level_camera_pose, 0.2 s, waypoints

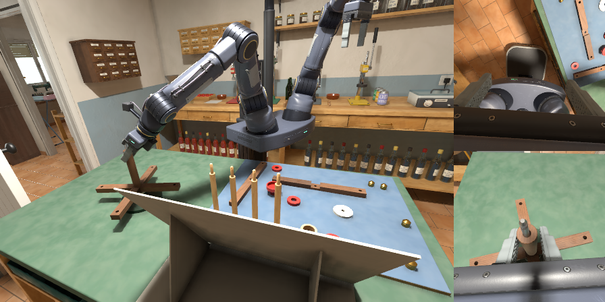R -348 278 625, -69 70 16, 22 0 98, 30. L 455 -10 839, 0 100 0, -79 0 -61, 110. Base. Camera 459, -3 42 91, 100 7 0
R413570406431570516522500598030 L614498460500600500421500439110 B500500500

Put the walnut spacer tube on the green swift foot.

R413570407431570516522500598039
